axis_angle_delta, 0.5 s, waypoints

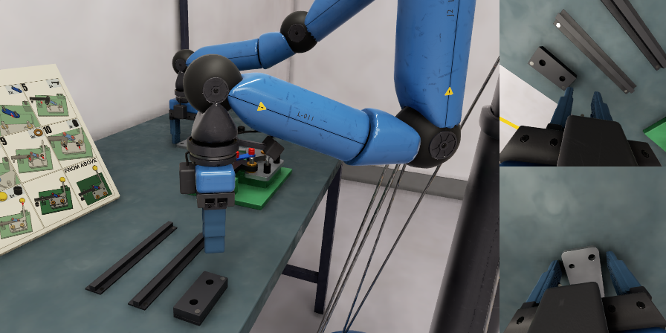R 652 -126 15, 0 0 -100, 100 -1 0, 76. L 287 361 66, 0 0 -100, 57 -82 0, 32. Base. Camera 36 794 379, 38 -85 -37, -91 -42 3

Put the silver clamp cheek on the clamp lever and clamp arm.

right position: 0.0 0.0 -0.2; rotation: 0.12 -0.99 -0.02 0.1
left position: 0.0 0.0 -0.2; rotation: -0.34 -0.93 0.12 0.1
base: 0.0 0.0 0.0
